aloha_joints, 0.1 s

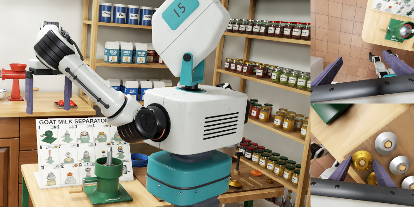R joints 94 47 -124 126 -108 63 56, 330 -196 837, 0 0 -100, 44 -90 0, 67. L joints -25 135 42 93 -49 94 -149, 426 310 1208, 0 0 -100, 0 -100 0, 128. Torso joints 407. Base. Camera -799 1010 1530, 70 -69 -20, -69 -72 8
[-0.440, 2.362, 0.725, 1.626, -0.864, 1.638, -2.605, 1.00, 1.636, 0.825, -2.165, 2.198, -1.881, 1.103, 0.980, 0.52, 0.407, 0.000, 0.000, 0.000]

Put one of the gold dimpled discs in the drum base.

[-0.440, 2.361, 0.725, 1.626, -0.864, 1.638, -2.606, 1.00, 1.689, 0.828, -2.122, 2.218, -1.800, 1.151, 0.963, 0.48, 0.407, 0.000, 0.000, 0.000]
